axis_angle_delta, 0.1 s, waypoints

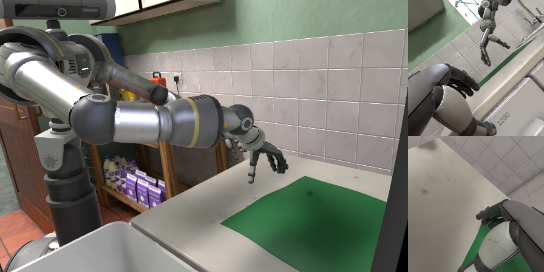R 682 -203 900, -1 1 -100, 80 60 0, 81, tips 12 -10 103, 18 89 104, 3 89 105, -11 90 102, -24 88 86. L 644 78 860, 28 -63 -72, -29 66 -69, 52, tips 13 -7 105, 18 -72 105, 3 -72 105, -10 -73 102, -23 -73 92. Camera 551 -937 1239, -3 96 -28, 100 1 -9

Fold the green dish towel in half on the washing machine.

right position: 4.4 -6.5 -1.5; rotation: -0.23 -0.21 0.95 3.0; thumb: 0.0 0.0 0.0; middle: 0.1 -0.1 0.0
left position: 0.0 0.0 0.0; gripper: 5.2; thumb: 0.0 0.0 0.0; index: 0.0 0.0 0.0; middle: 0.0 0.0 0.0; ring: 0.0 -0.1 0.0; little: 0.0 -0.2 -0.1
